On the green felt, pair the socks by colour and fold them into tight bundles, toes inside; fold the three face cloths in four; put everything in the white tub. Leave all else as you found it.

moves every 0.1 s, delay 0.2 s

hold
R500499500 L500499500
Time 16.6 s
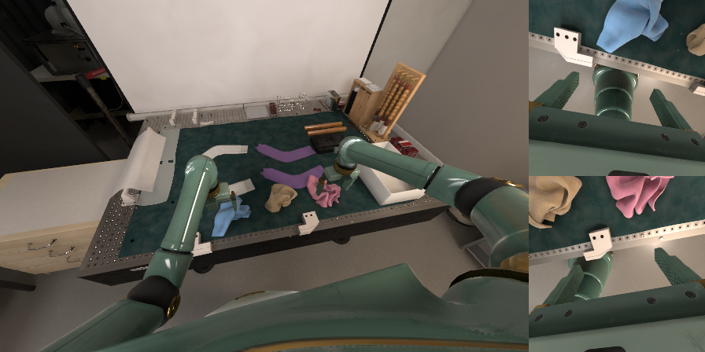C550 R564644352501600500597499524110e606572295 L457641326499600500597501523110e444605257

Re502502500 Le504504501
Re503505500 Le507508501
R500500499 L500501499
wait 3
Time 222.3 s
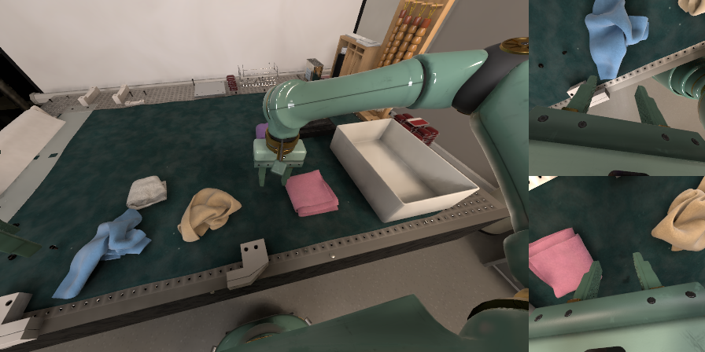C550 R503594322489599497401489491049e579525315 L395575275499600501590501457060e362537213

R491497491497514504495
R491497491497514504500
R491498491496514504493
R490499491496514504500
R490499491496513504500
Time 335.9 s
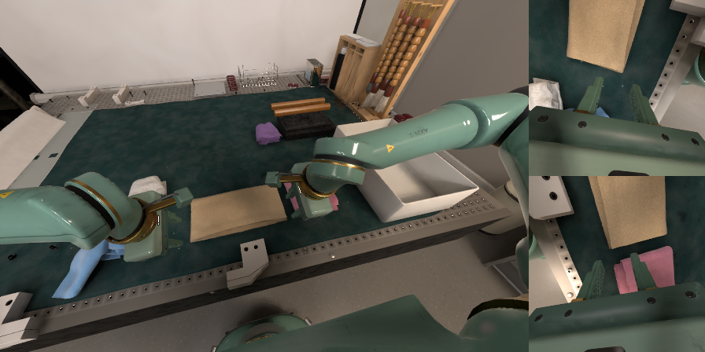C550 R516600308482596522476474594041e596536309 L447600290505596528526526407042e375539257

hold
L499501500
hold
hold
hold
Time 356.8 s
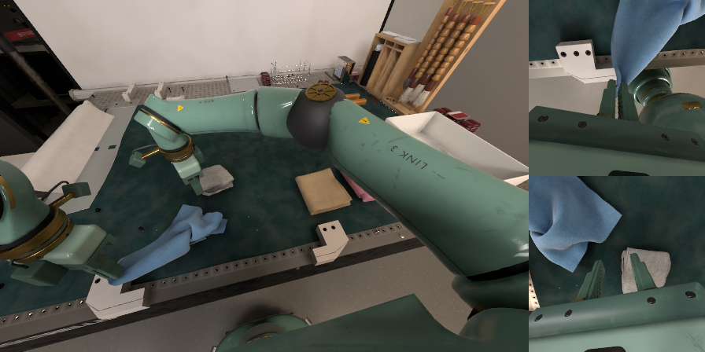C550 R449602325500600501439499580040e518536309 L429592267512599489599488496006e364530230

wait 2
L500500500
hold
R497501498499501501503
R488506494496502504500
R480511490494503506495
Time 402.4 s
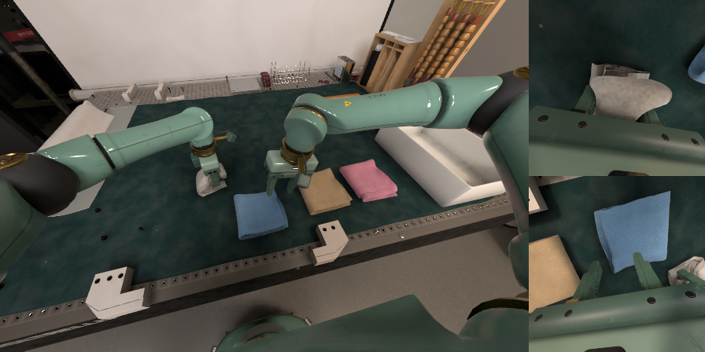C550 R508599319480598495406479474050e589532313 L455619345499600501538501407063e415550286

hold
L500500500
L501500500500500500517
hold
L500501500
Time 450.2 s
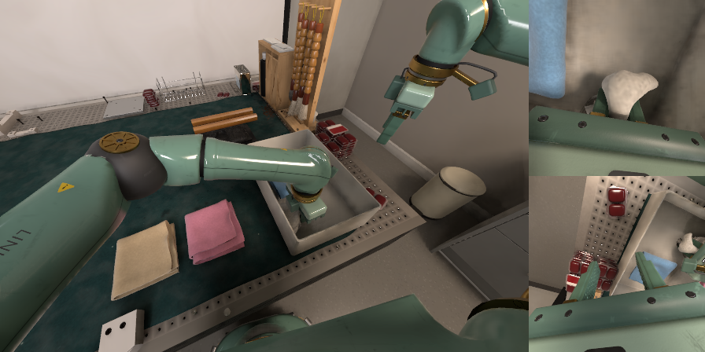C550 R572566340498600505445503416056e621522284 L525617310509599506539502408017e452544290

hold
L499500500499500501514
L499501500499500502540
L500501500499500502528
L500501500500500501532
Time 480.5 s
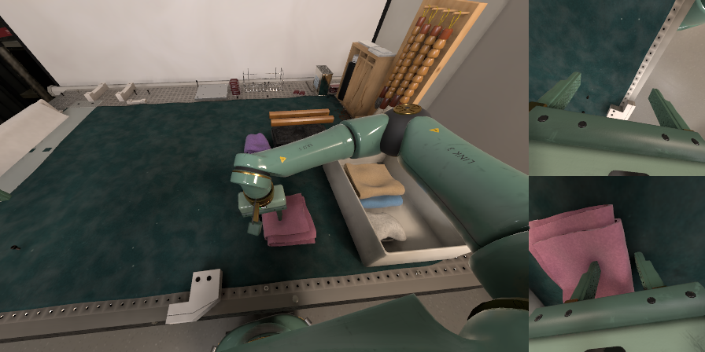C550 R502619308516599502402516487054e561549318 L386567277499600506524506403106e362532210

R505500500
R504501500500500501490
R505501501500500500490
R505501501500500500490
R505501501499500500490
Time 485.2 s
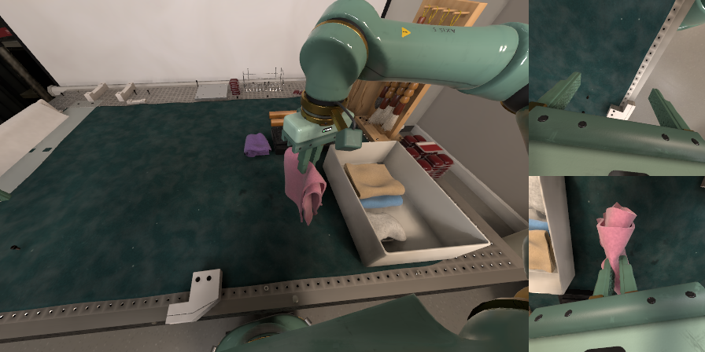C550 R521571315499600499410499457009e592522310 L386567277499600506524506403106e362532210

hold
hold
hold
hold
hold
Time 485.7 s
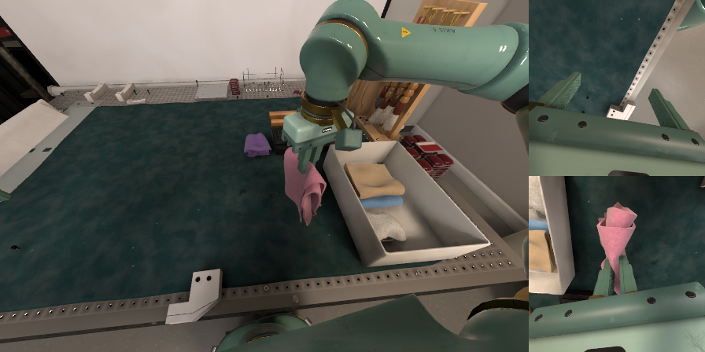C550 R521571315499600499410499457009e592522310 L386567277499600506524506403106e362532210

hold
R506488503500495500500
R512476506500490500500
R515470508500488500500
R516472508500488500500
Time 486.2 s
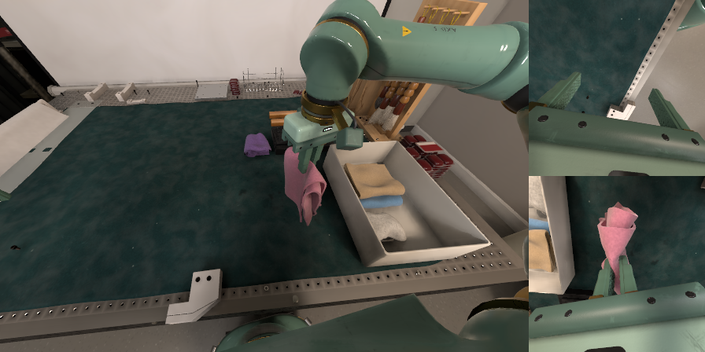C550 R522568316499600499412499453009e594520308 L386567277499600506524506403106e362532209

R516476508500488500500
R517480509500488500500
R518485510500488499500
R519489511501487499500
R521494512501487500500
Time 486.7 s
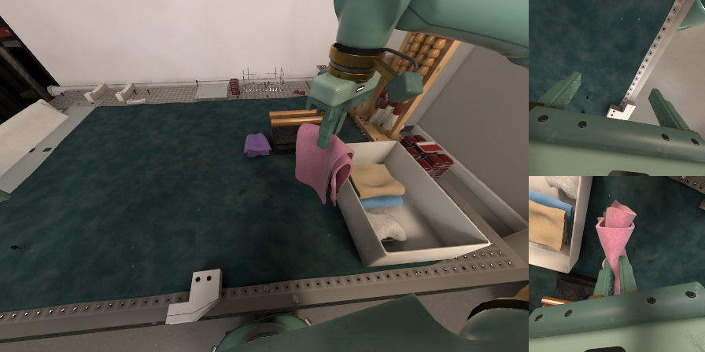C550 R530555321499600499424498435009e600514302 L386567277499600506524506403106e362532210

R523498513500487500500
R525500514499487500500
R527500515499486500500
R529500516500486500500
R530499516500486499500
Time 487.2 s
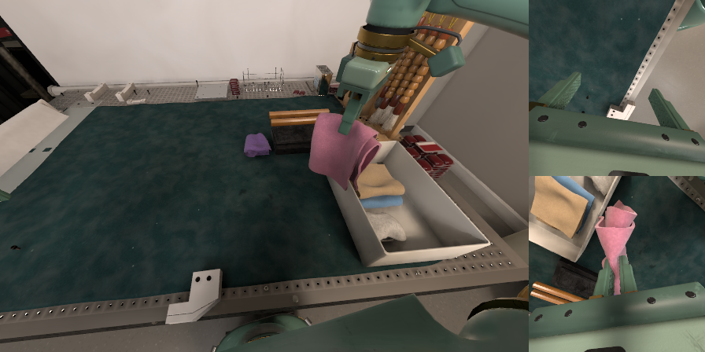C550 R542554328499600498441498419009e607514297 L386567277499600506524506403106e362532209

R530499516499485499500
R529498516499485500500
R528499515499486500500
R527500514500486500500
R525503514499486500500
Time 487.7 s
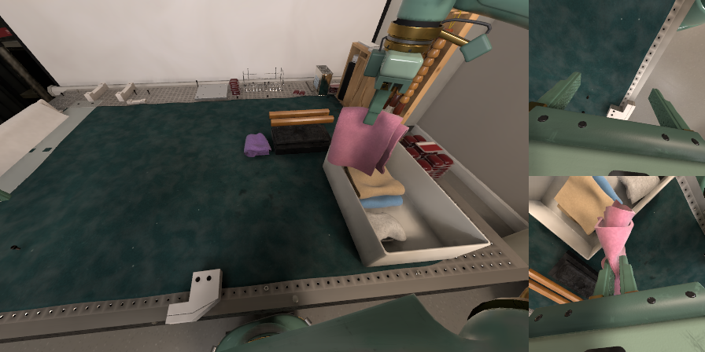C550 R557553336499600497464496407009e612514292 L386567277499600506524506403106e362532209

R523505515499486500500
R523508516499486500500
R523510517499486500500
R522513517499487500500
R520516517499486500500
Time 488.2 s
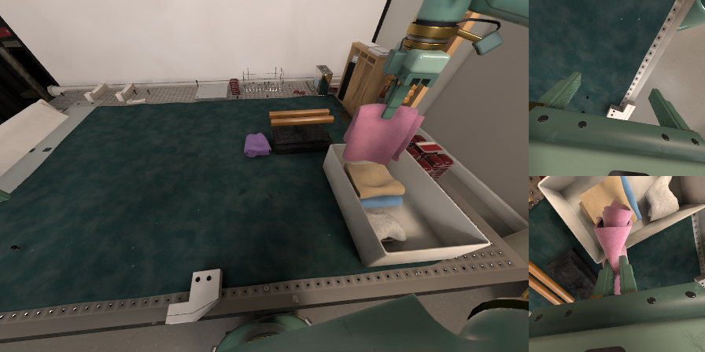C550 R570556344500600494487494401009e614515291 L386567277499600506524506403106e362532209

R519518517498486500500
R518518515498487500500
R512512509499492500500
hold
hold
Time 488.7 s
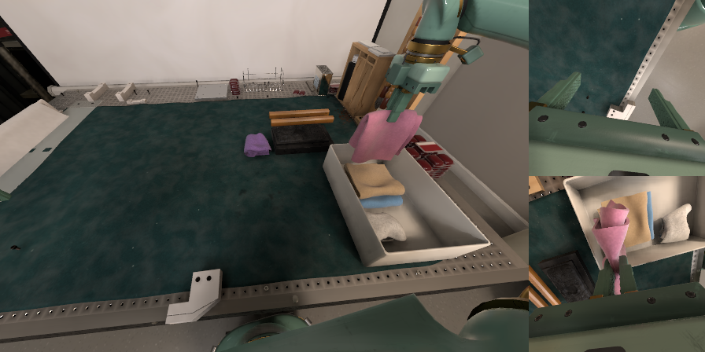C550 R579565353501600491511491401009e612518293 L386567277499600506524506403106e362532209

hold
hold
hold
hold
hold
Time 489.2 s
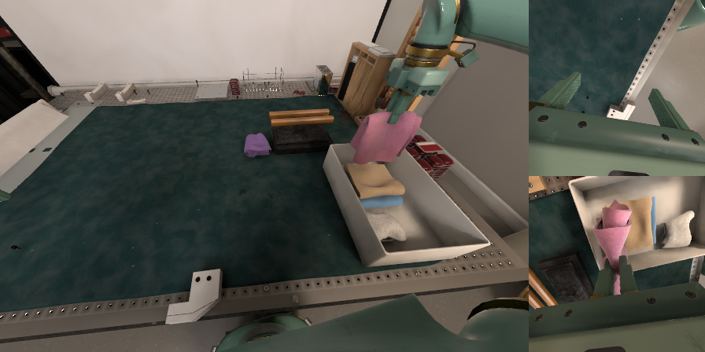C550 R580565353501600491511491401009e613518293 L386567277499600506524506403106e362532209

hold
hold
hold
hold
hold
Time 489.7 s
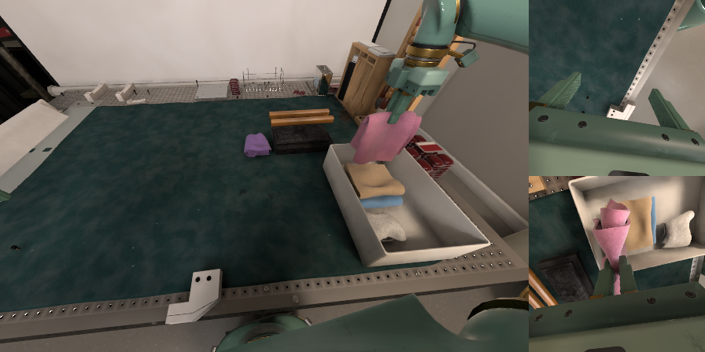C550 R580565353501600491511491401009e613518293 L386567277499600506524506403106e362532209

hold
hold
hold
hold
hold
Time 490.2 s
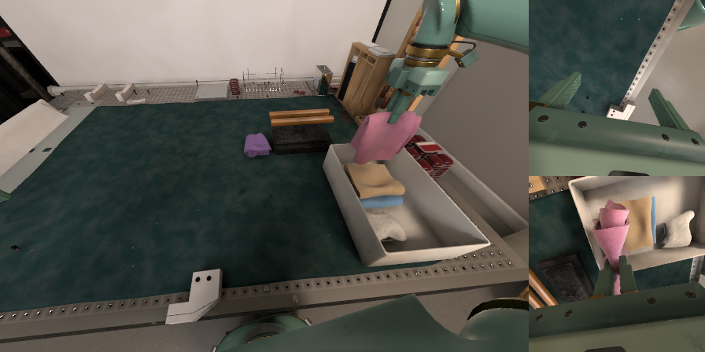C550 R580565353501600491511491401009e613518293 L386567277499600506524506403106e362532210

hold
hold
hold
hold
hold
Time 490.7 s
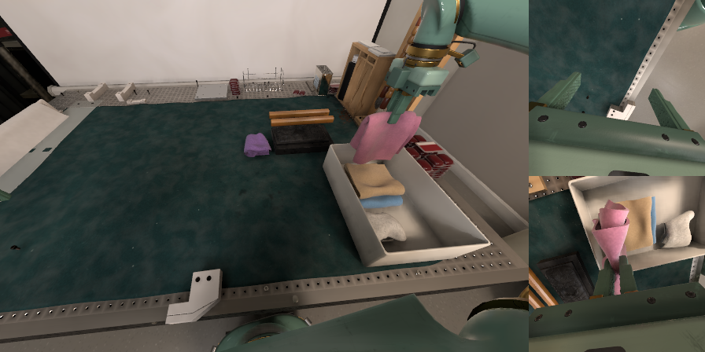C550 R580565353501600491511491401009e613518293 L386567277499600506524506403106e362532210

hold
R500501500
R501508500
R501517501501500500500
R502521503502500501500
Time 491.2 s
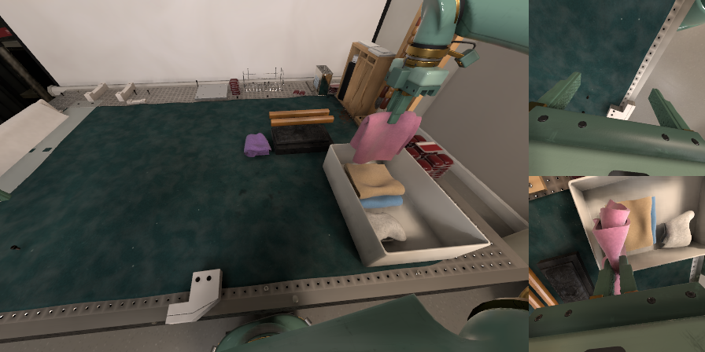C550 R580566354501600491511491401009e613518293 L386567277499600506524506403106e362532210

R502520504503499501500
R501518505505499501500
R500518505507500501500
R499517502507500501500
R500516496506499501500
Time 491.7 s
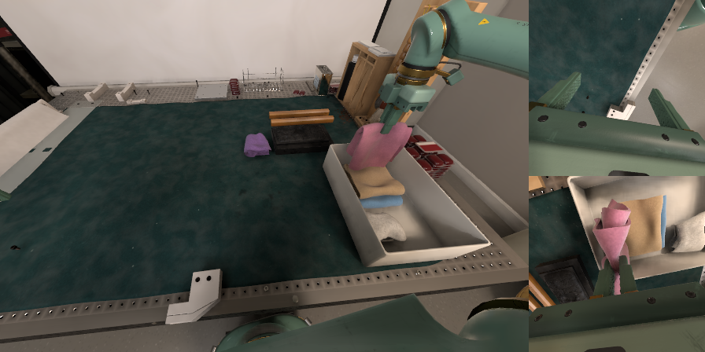C550 R581576356500600496511496401009e615524292 L386567277499600506524506403106e362532209

R501515490506499501500
R502515486506500501500
R502514486506500501500
R502514486506500501500
R502513487505500501500
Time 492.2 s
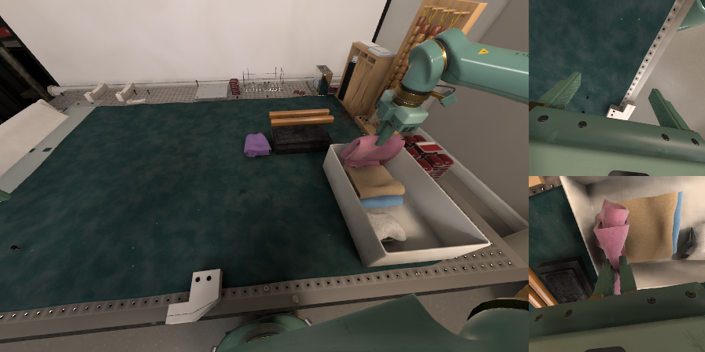C550 R581585352498600507512507401009e622530285 L386567277499600506524506403106e362532210

R502513487505500501500
R502513487506500500500
R501512487506500501500
R501511488506500501500
R501511488506500501500
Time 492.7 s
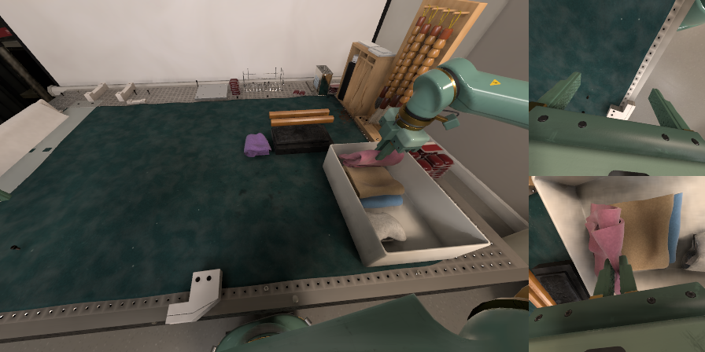C550 R582592345498598517511517402009e627534276 L386567277499600506524506403106e362532209

R501511488506500501500
R501511487506500501500
R501510487505500501500
R501510488505500500500
R502510489505500500500
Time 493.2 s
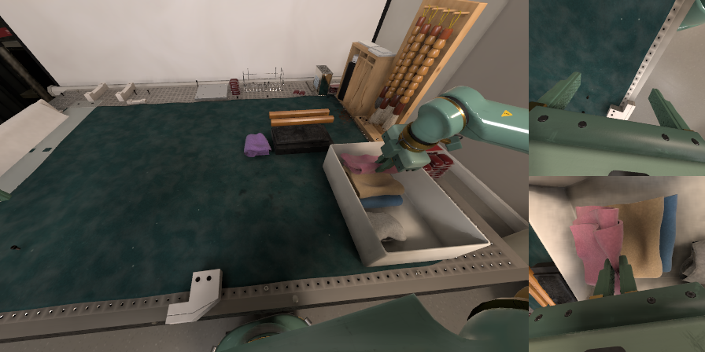C550 R582597340496596526511526404009e631537269 L386567277499600506524506403106e362532210

R502509490505500501500
R502509490504500501500
R502509490504500500500
R502508490504500500500
R501507490503500501500
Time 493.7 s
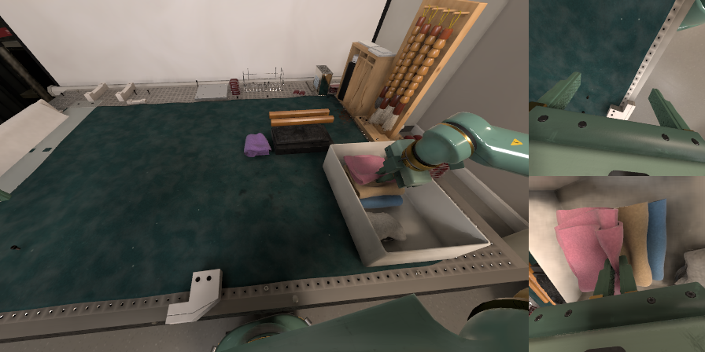C550 R583603334495594534511535407009e633540260 L386567277499600506524506403106e362532210

R501504493
hold
hold
R500500500
hold
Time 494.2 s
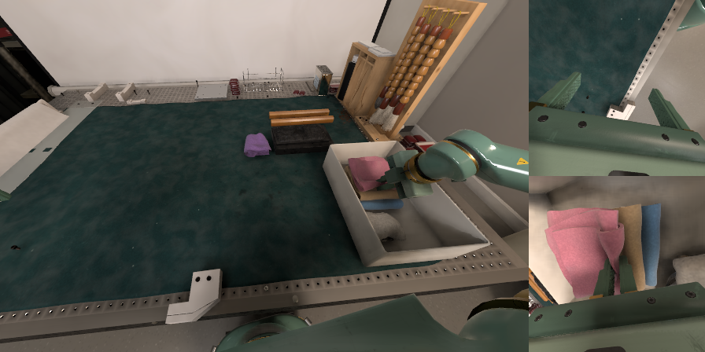C550 R584605330494593537510538408009e634541256 L386567277499600506524506403106e362532209

hold
R500499497500500500514
R501499494500500500525
R501499492
R501499493500500500512
R501499494e500504493
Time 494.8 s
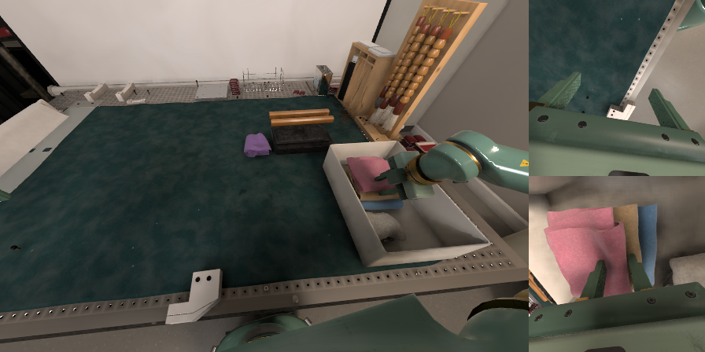C550 R584605329494593537510538408034e635541254 L386567277499600506524506403106e362532210

R501498494499500499506e500505495
R501497494
R500497495499500500500
R500493496497500500500
R500487496496500500504
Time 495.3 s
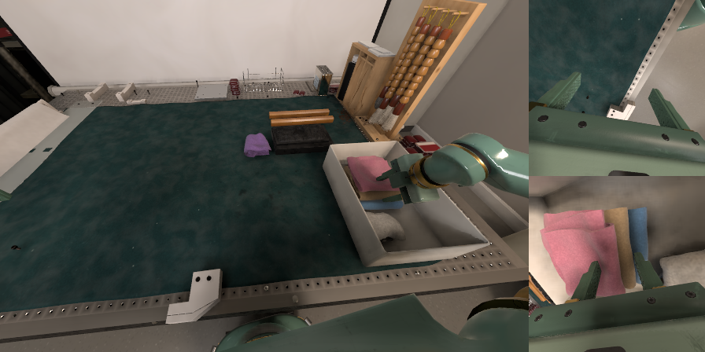C550 R584605326495593536511537408052e635543252 L386567277499600506524506403106e362532210

R501480497495500499500
R501475497494500499503
R498473499493501499500
R495472500493502500505
R491470502493503500500
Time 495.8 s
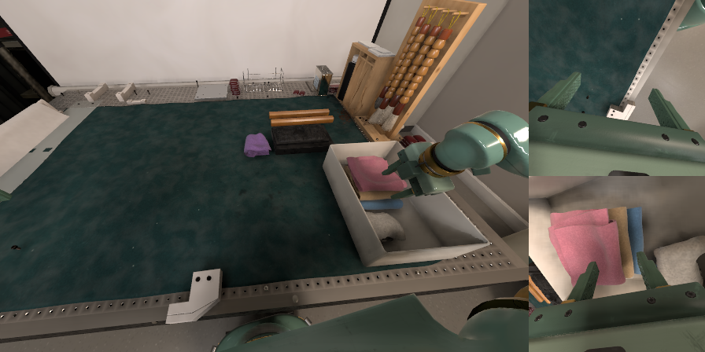C550 R584594324496596528511528405059e635541254 L386567277499600506524506403106e362532210

R487468505493504500506
R482466507493505500500
R481467508493505500500
R487478506495503500500
R495491502
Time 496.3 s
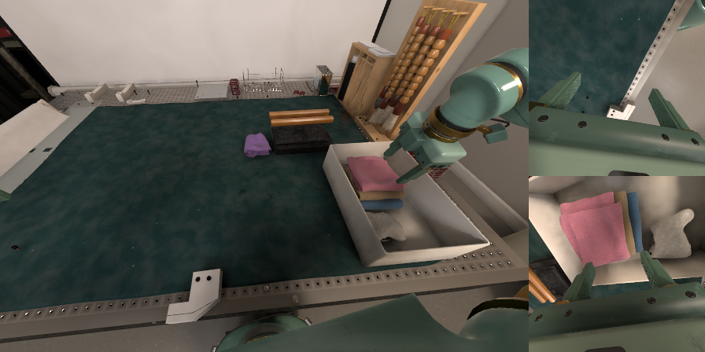C550 R577578327498599516503516401070e631535268 L386567277499600506524506403106e362532210

hold
hold
hold
hold
R500501500
R501501500
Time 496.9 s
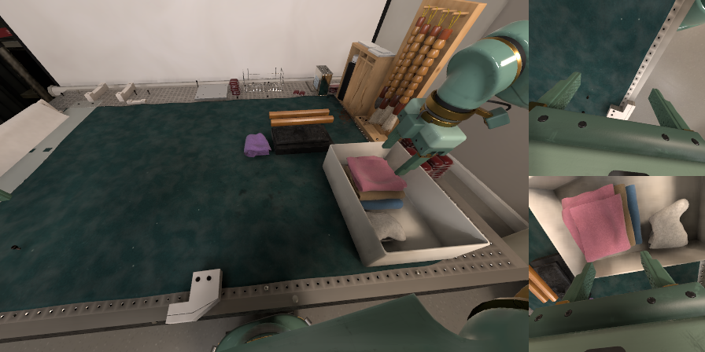C550 R576576328498599514503514401070e630534271 L386567277499600506524506403106e362532210

hold
hold
hold
B500501505
B500501518
B500502535
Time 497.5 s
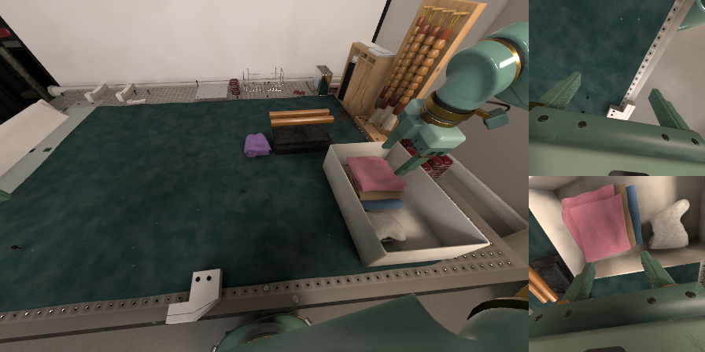C550 R576576328498599514503514401070e630534271 L386567277499600506524506403106e362532210

B501502551
B501503561
B501503565
B500503562
B500503554
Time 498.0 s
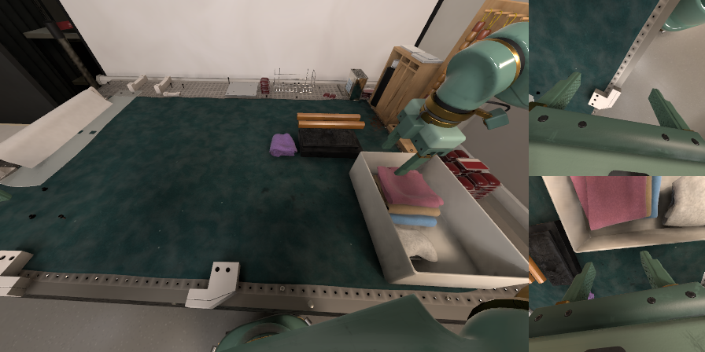C550 R576576328498599514503514401070e630534271 L386567277499600506524506403106e362532209

B501502538
B501501520
hold
hold
hold
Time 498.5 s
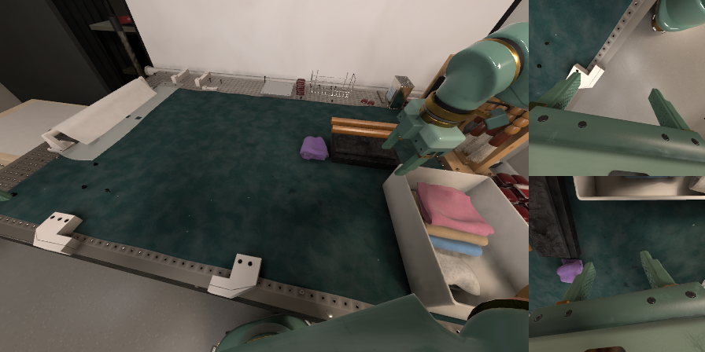C550 R576576328498599514503514401070e630534271 L386567277499600506524506403106e362532209

hold
hold
hold
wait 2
R489501517499502500509
R478503534498505499518
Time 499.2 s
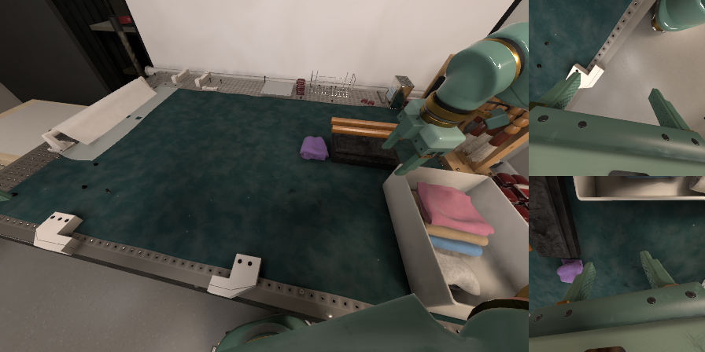C550 R576576328498599514503514401070e630534271 L386567277499600506524506403106e362532210

R473505542498505499500
R475506541498505499508
R477505537499505500500
R478505536499505500505
R479506534499504499500
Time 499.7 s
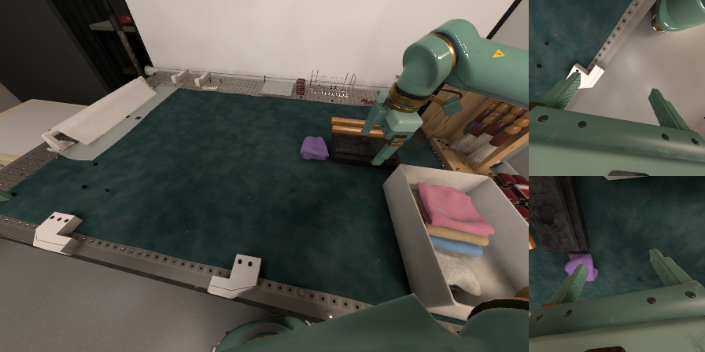C550 R565578345500600510495510401096e617530291 L386567277499600506524506403106e362532210

R480508533499503499504
R483509530499503500500
R485508528
R487509525500502500500
R487511524500502500503
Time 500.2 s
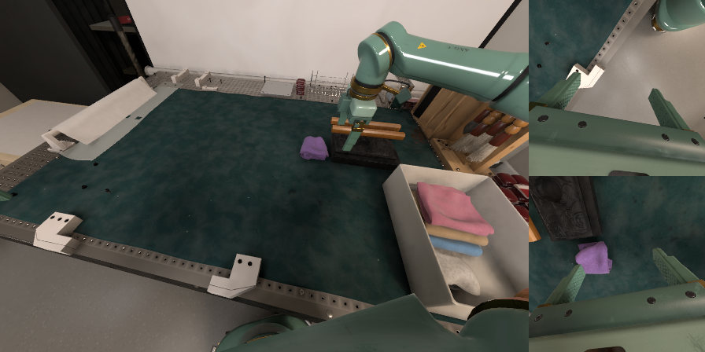C550 R555582362501600507488507401105e602530305 L386567277499600506524506403106e362532210

R489512523499502501500
R490513522
R490514520499501500500
R490515519499501500500
R491516517
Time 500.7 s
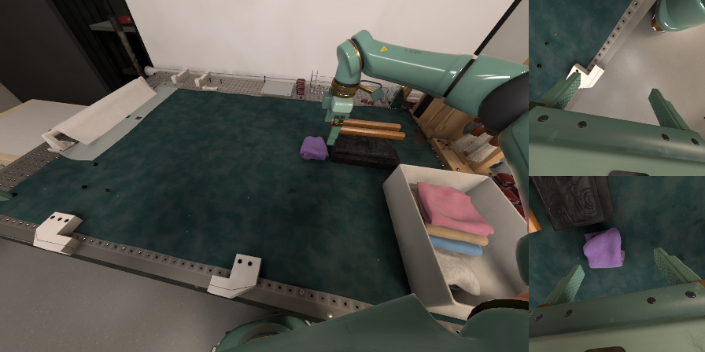C550 R549589374501600505486505401108e590533312 L386567277499600506524506403106e362532210

R493518516500501500500
R495519514500501500500
R496518511499501501500
R498511506
hold
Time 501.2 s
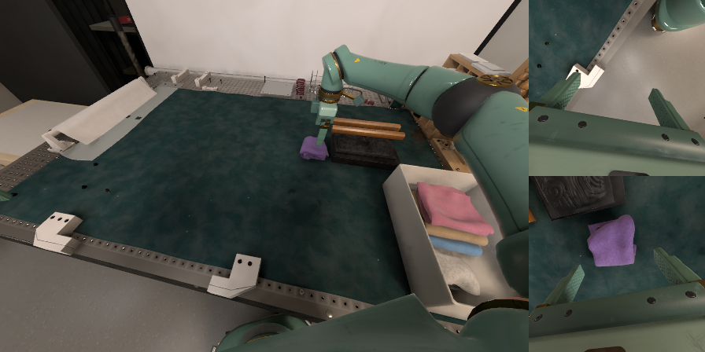C550 R545598382501600502484502401108e578538317 L386567277499600506524506403106e362532210

hold
hold
R500500500
hold
R501504500500501500500
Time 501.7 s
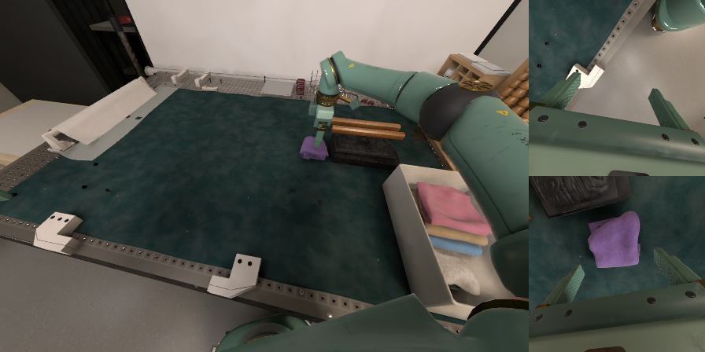C550 R545600383500600502483502401108e577539317 L386567277499600506524506403106e362532210

R503510500499504500500
R504515500499506500500
R503517500499507500500
R502518499499505500500
R501517499499503500500
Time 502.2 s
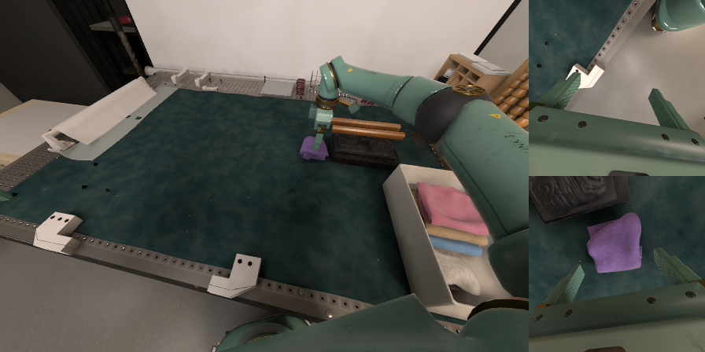C550 R546605384500600501477501403108e576542317 L386567277499600506524506403106e362532209

R501518499499502500500
R501519500
R501519500
R501517500
R501514499
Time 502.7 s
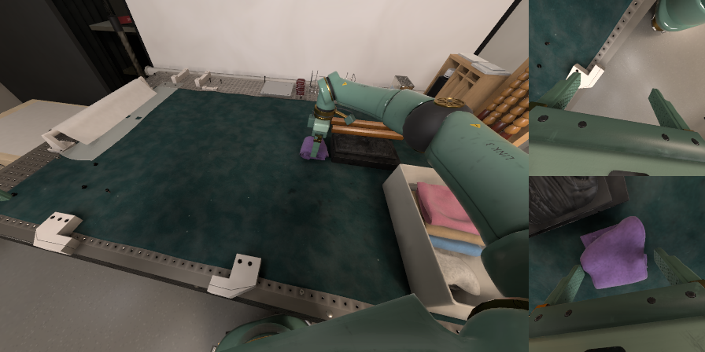C550 R547615384500600499473499404108e573547317 L386567277499600506524506403106e362532210

R501511500
R500508500
R500506499
R500504499
hold
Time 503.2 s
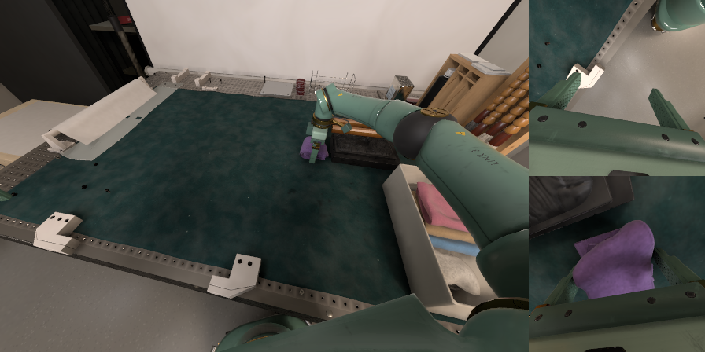C550 R547621384500600499473499404108e572550317 L386567277499600506524506403106e362532210

hold
R500502500500500500500
hold
R500502500500500500494
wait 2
R500502500500500500495
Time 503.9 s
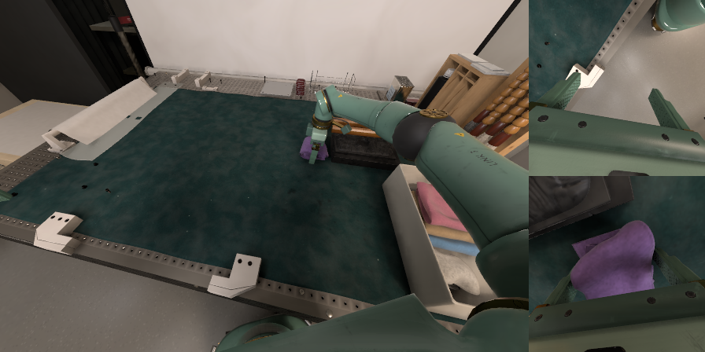C550 R547621384500600499473499404102e572550317 L386567277499600506524506403106e362532210

hold
hold
R500502499500500500494
hold
R500502499500500500494
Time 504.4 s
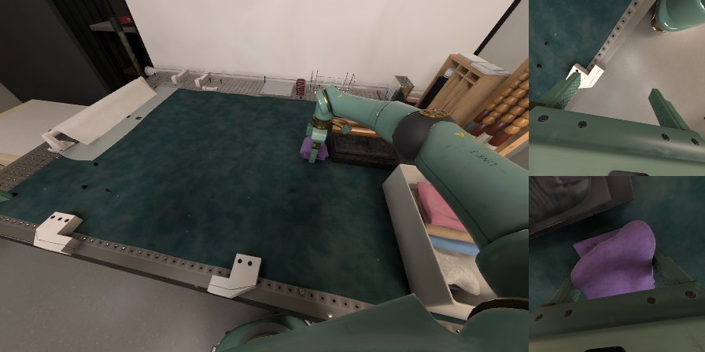C550 R547621384500600499473499404090e572550317 L386567277499600506524506403106e362532210

hold
R500502500500500500497
hold
R500502500500500500494
hold
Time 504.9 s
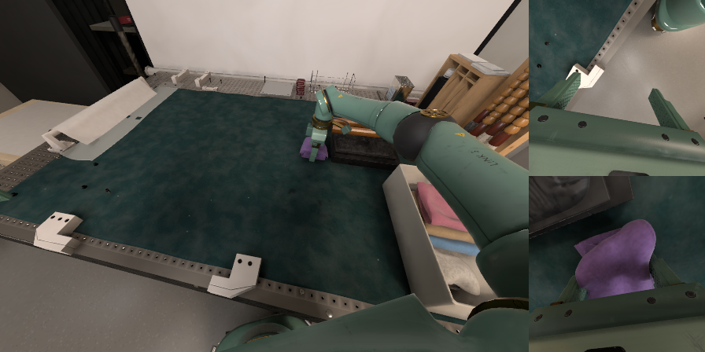C550 R547621384500600499473499404081e572551317 L386567277499600506524506403106e362532210

R500502500500500500494
hold
R500502500500500500494
hold
R500502500500500500494
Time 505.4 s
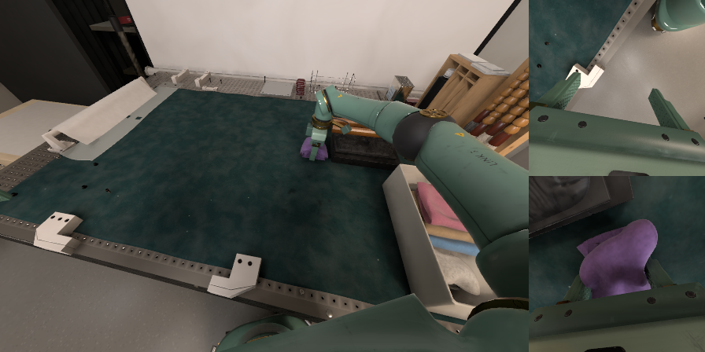C550 R547621384500600499473499404063e572551317 L386567277499600506524506403106e362532210

hold
R500502500500500500497
hold
R500502500500500500494
hold
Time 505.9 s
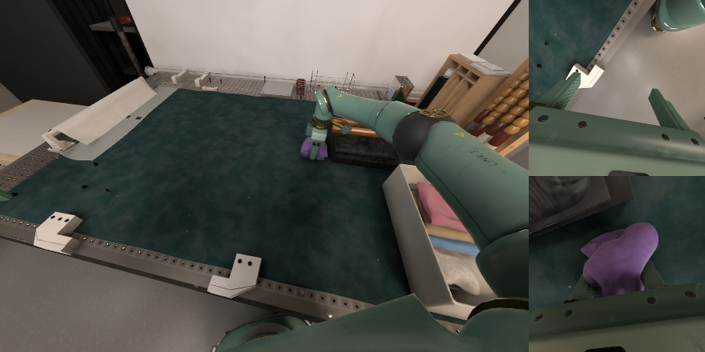C550 R547621384500600499473499404055e572551317 L386567277499600506524506403106e362532210

R500502500500500500494
hold
R500502500500500500496
hold
R500502500500500500494
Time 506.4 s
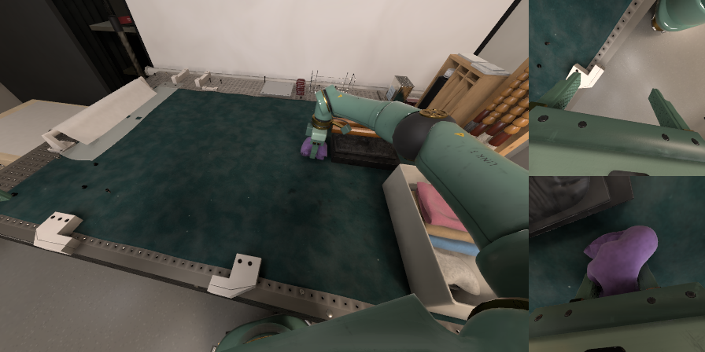C550 R547621384500600499473499404042e572551317 L386567277499600506524506403106e362532210

hold
R501502500500500500494
hold
R501502500500500500494
hold
